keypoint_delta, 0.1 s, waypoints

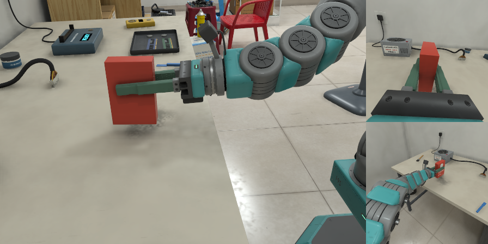R -110 241 565, -100 8 3, 3 0 100, 29. Camera 1118, -2 49 87, 100 4 0

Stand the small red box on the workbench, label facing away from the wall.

R496499501498502564519502551
